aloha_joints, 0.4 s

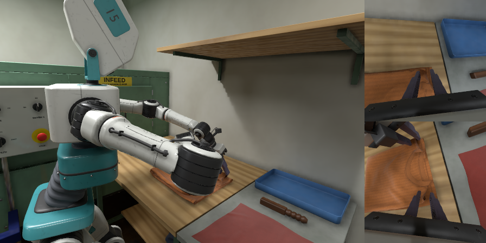R joints 73 61 -92 128 -121 62 -99, 421 -169 811, 33 24 -91, -8 -96 -28, 29. L joints 84 -11 -104 49 -114 59 89, 638 -105 813, 50 -8 -86, 24 -94 23, 33. Torso joints 317. Base. Camera 21 -790 1257, 47 86 -21, 88 -47 3
[1.461, -0.195, -1.807, 0.859, -1.992, 1.037, 1.552, 0.26, 1.282, 1.059, -1.604, 2.241, -2.110, 1.090, -1.735, 0.23, 0.317, 0.000, 0.000, 0.000]

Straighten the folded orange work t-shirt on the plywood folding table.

[1.452, -0.195, -1.793, 0.860, -2.018, 0.976, 1.592, 0.23, 1.295, 1.118, -1.594, 2.233, -2.058, 1.076, -1.811, 0.23, 0.317, 0.000, 0.000, 0.000]
